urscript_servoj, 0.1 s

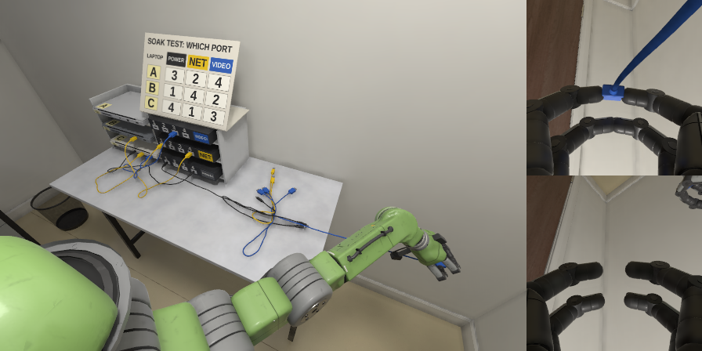R joints 22 -6 77 82 57 -154 -18, 510 -414 1101, 50 -35 -79, 57 82 0, 20, tips 18 -18 131, 18 18 130, -18 18 131, -18 -18 131. L joints -33 34 32 26 53 -62 -122, 627 -305 884, 27 -74 -62, 94 35 0, 15, tips 18 14 130, 18 -17 130, -18 -5 131, -18 5 131. Torso joints 649. Base. Head 25 41. Camera 110 27 1504, 68 32 -66, 42 -91 -1
servoj([0.3835, -0.1040, 1.3392, 1.4338, 0.9889, -2.6962, -0.3150]) # right
rq_move(214) # right
set_thumb([0.018, -0.018, 0.131]) # right
set_index([0.018, 0.018, 0.130]) # right
set_middle([-0.018, 0.018, 0.131]) # right
set_ring([-0.018, -0.018, 0.131]) # right
servoj([-0.5790, 0.5979, 0.5646, 0.4560, 0.9233, -1.0796, -2.1243]) # left
rq_move(225) # left
set_thumb([0.018, 0.014, 0.130]) # left
set_index([0.018, -0.017, 0.130]) # left
set_middle([-0.018, -0.005, 0.131]) # left
set_ring([-0.018, 0.005, 0.131]) # left
set_torso([0.649])
set_base([0.000, 0.000, 0.0000])
set_head([0.4342, 0.7214])

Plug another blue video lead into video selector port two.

servoj([0.3742, -0.1063, 1.3429, 1.4345, 0.9837, -2.7003, -0.3098]) # right
rq_move(213) # right
set_index([0.018, 0.019, 0.130]) # right
set_ring([-0.018, -0.019, 0.130]) # right
servoj([-0.5757, 0.5900, 0.5707, 0.4609, 0.9276, -1.0826, -2.1244]) # left
rq_move(255) # left
set_thumb([0.019, 0.009, 0.127]) # left
set_index([0.021, -0.008, 0.126]) # left
set_middle([-0.018, 0.007, 0.124]) # left
set_ring([-0.018, -0.006, 0.124]) # left
set_base([0.001, -0.008, 0.0005])
set_head([0.4325, 0.7215])
